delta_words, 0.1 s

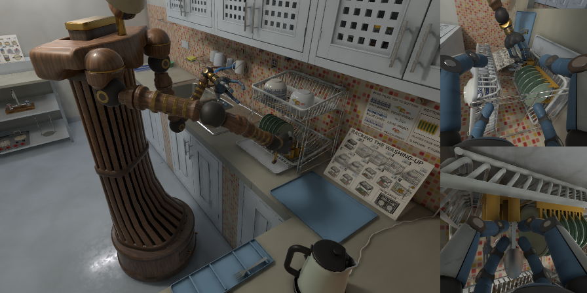R 395 861 1362, 47 49 74, -41 -62 67, 30, tips 0 -25 179, 24 0 179, 0 25 179, -24 0 179. L 90 658 1616, 62 32 -72, -72 59 -36, 130, tips 0 75 179, 74 0 179, 0 -75 179, -74 0 179. Base. Camera 980, 0 54 84, 100 0 0

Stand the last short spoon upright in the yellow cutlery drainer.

R right 1 tipnear 1 ccw 3 open 1t500500500i500500500m500500500r500500500 L right 0 open 1t500500500i501500500m500500500r499500500 B500500500
